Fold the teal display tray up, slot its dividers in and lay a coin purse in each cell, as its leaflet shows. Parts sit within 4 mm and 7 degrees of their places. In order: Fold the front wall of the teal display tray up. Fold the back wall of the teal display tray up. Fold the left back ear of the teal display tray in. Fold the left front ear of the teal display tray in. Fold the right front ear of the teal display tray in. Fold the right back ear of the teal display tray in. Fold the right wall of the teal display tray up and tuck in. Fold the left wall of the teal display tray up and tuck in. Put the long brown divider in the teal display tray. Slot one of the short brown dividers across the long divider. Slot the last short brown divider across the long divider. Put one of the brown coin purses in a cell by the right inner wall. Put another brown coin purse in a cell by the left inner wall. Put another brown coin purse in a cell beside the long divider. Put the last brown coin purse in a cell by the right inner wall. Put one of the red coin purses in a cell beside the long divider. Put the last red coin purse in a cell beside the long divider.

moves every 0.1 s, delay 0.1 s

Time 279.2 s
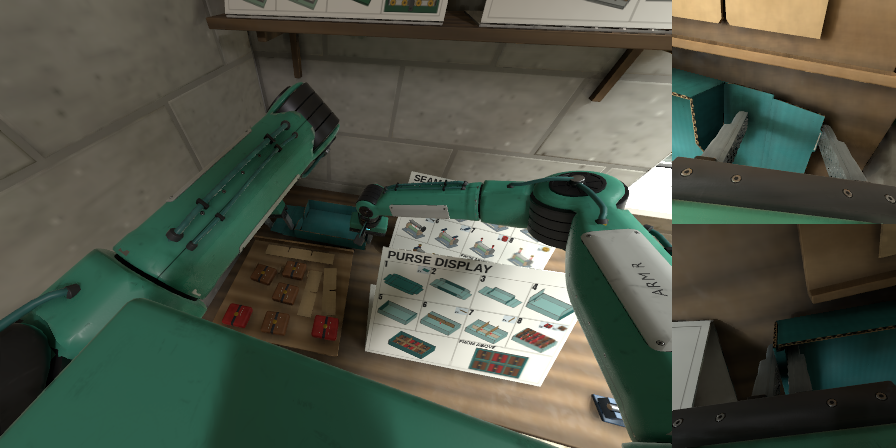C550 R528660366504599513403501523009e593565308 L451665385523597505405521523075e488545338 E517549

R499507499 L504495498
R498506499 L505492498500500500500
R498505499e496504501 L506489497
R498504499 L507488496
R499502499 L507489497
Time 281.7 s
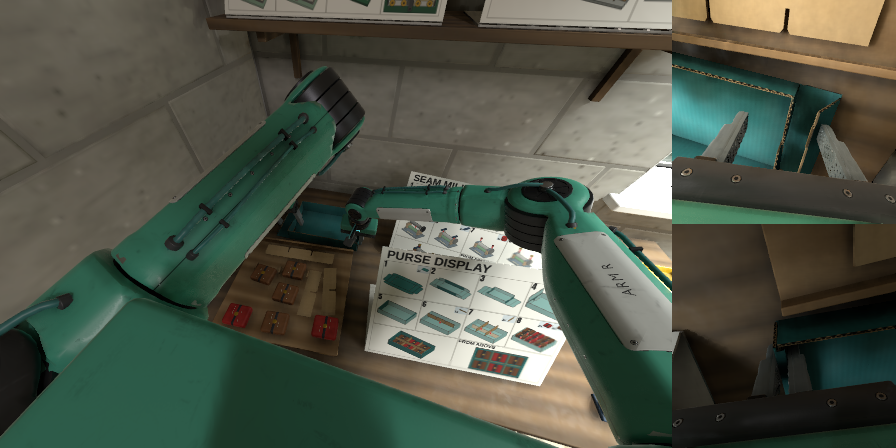C550 R521664368503599513403500523009e586569310 L461657383522597505405521523075e497539332 E517549

L504512497
L503511498
L502510498
L500508499
L500506500
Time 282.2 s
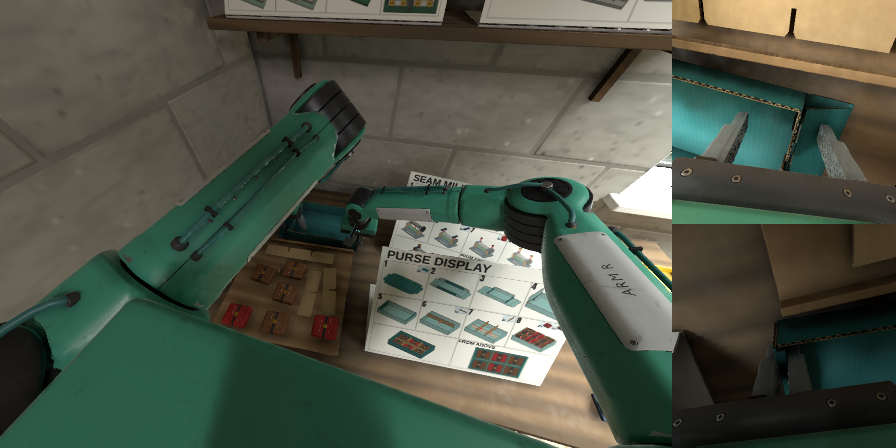C550 R521664368503599513403500523009e586569311 L463663383522597505405521523074e497543333 E517549

hold
hold
L499501499
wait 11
L497497500
L494494501
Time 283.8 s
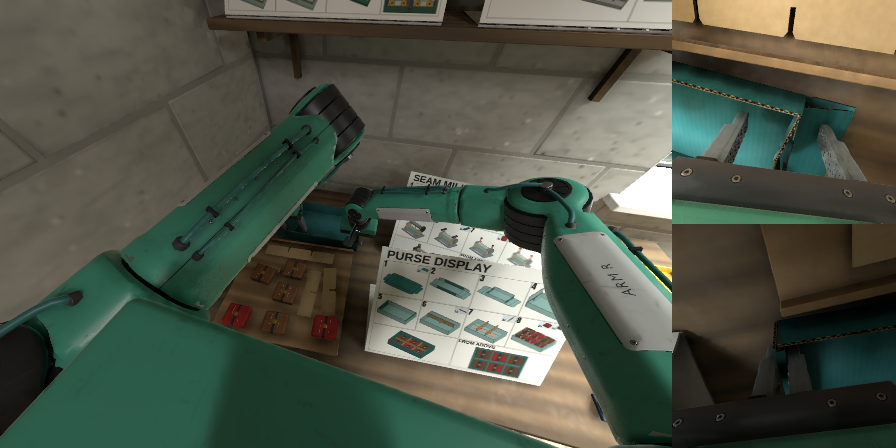C550 R521664368503599513403500523009e586569311 L463664383522597505405521523074e497544333 E517549

L490492502500500499500e490495506
L489492502500500498500
L488495502500500497500
L488499501500500497500
L489503501499500497500
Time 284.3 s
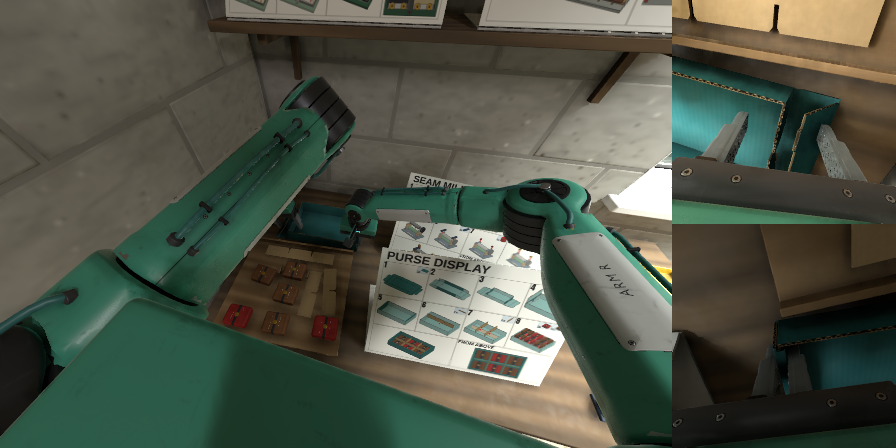C550 R521665368503599513403500523009e586569311 L459662384525597505405523523075e493542335 E517549

L491505501
L494508501500500499500
L498508500
L500505498
L501501499
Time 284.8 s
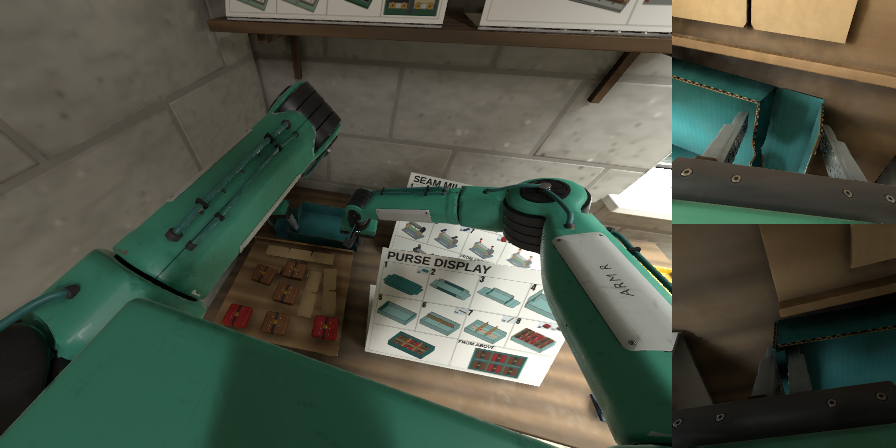C550 R521665368503599513403500523009e586569310 L455665385528596504406526522075e488545338 E517549

hold
hold
L502500498
L504501498
L506500498
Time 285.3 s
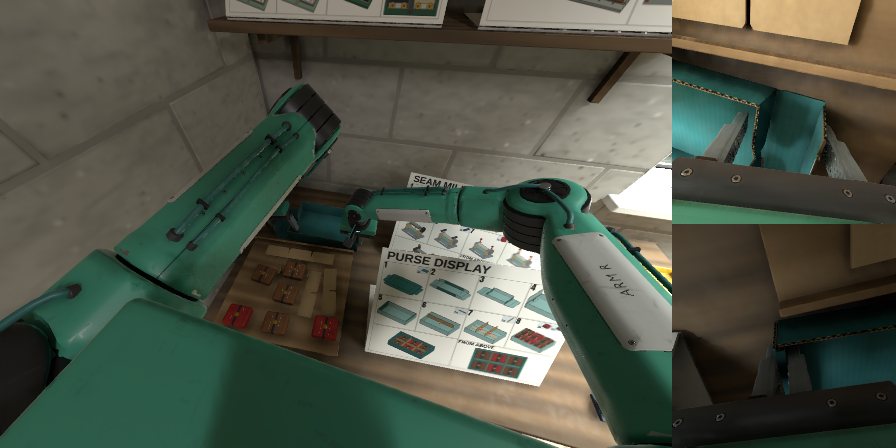C550 R520665368503599513403500523009e586569310 L456666384528596504406526522075e488546338 E517549

L506499498
L506497498
R499501499 L506496498
R498501499 L506495498
L505495498
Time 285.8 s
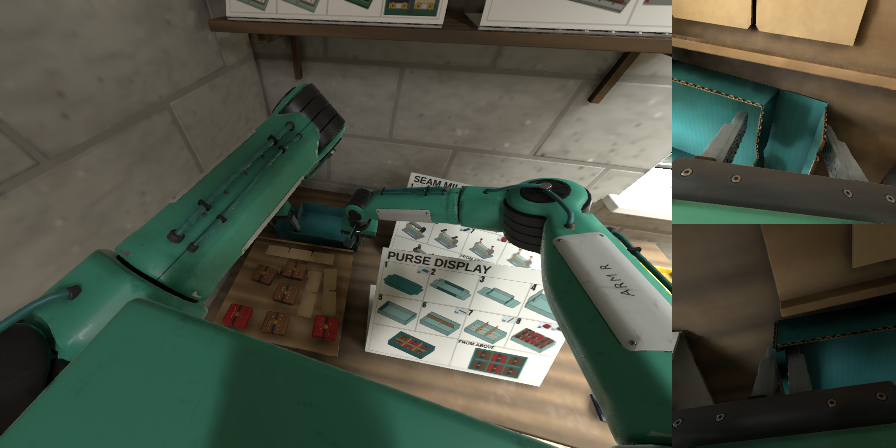C550 R521665368504599513403500523009e586569310 L457665384526596505406525522076e490545338 E517549

R497501499 L506495498
R496501500 L506494498
L506493498
R495501500 L506494498
R494501500 L506494498
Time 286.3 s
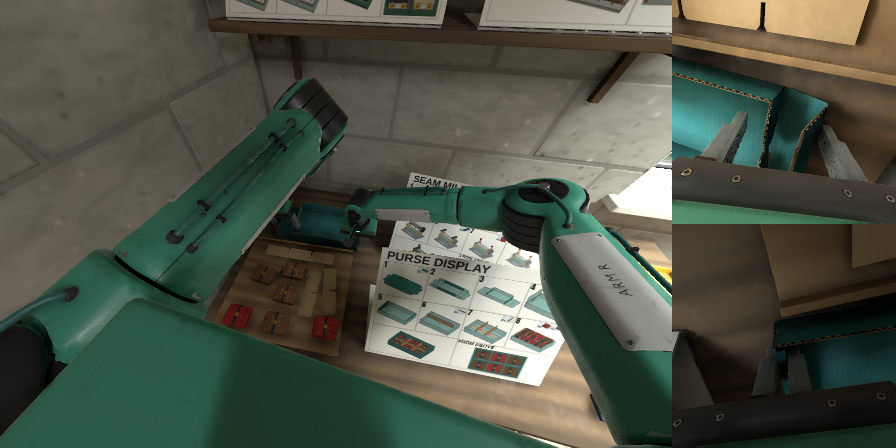C550 R521665368504599513403501523009e586569311 L457662384526596505406524522076e491543337 E517549

R492501500 L505494498499500497500
R491501500 L505494498
R490501500 L505495498499500497500
hold
hold
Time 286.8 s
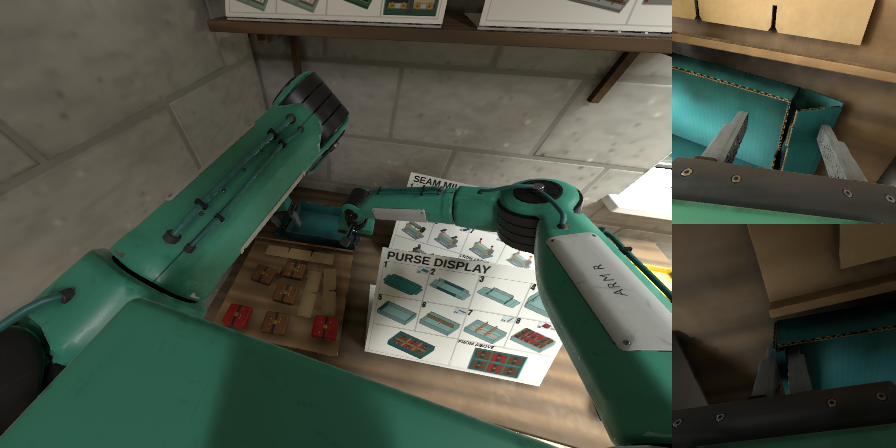C550 R518665369503599513403500523009e584570311 L458660384528596504406527522075e491541336 E517549

L501499499500500499500
hold
L500499499
L496501500
L491502501
L488505502500500501500
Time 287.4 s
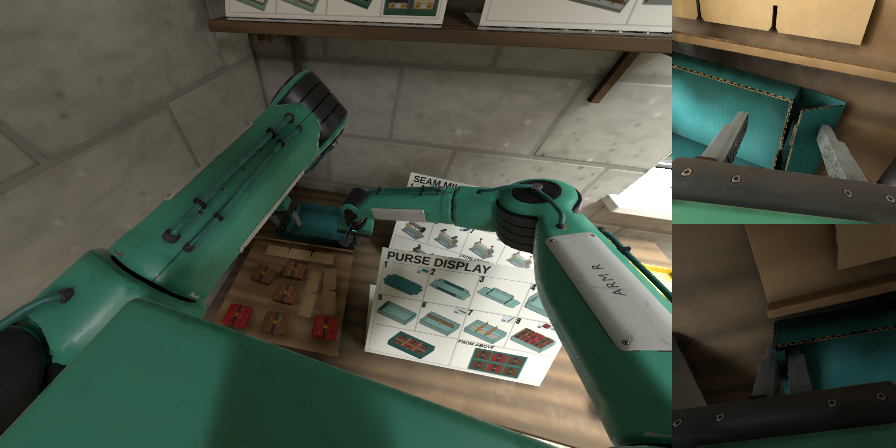C550 R518665369504599513403500523009e583570311 L458660384529596504406528522075e490541337 E517549

L489507502
L491509501501500501500
L493509500
L497510499
L500509499e502514501
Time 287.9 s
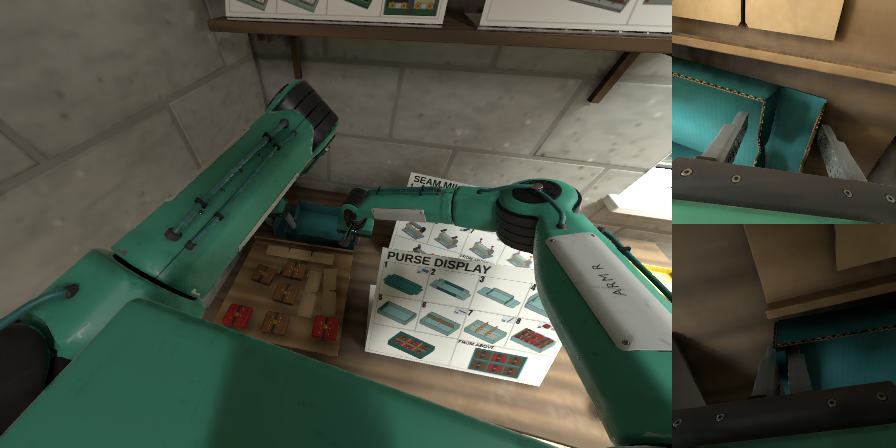C550 R518665368503599513403500523009e583570311 L453664385528596504406526522075e487545339 E517549

L501506499
hold
hold
L501502499500500502500
L502502499501500505500
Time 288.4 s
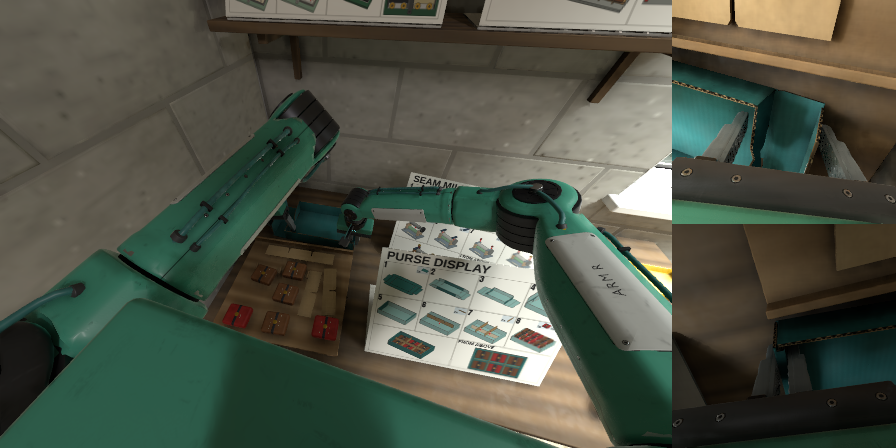C550 R518665369503599514403500523009e583570311 L453666385527596504406526523074e488548339 E517549

L502503499502500507500
L502502499502500507500
L503503499502500507500
L503503498502500507500
L504502497501500505500
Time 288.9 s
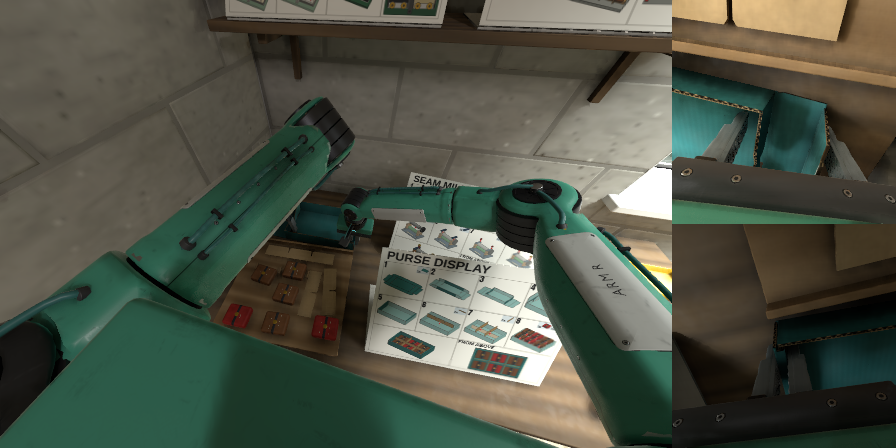C550 R518665369503599514403500523009e583570311 L453668385516599507404514523075e495550335 E517549

L504501497
L505500498
L505499498
L506497497500500498500
L506495497500500497500
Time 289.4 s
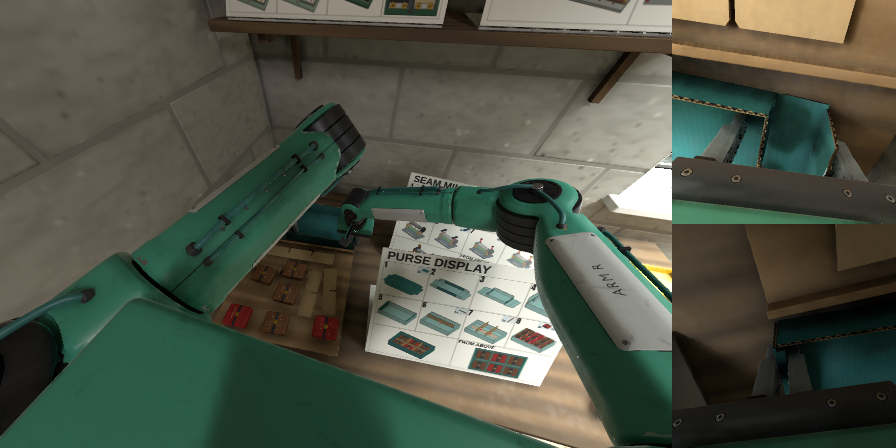C550 R518665368504599513403501523009e584570311 L454668385510599508403508523076e499550333 E517549

L505495498499500497500
L505495498499501497500
L505495498499501496500
L505495498499500496500
L505495498499500496500
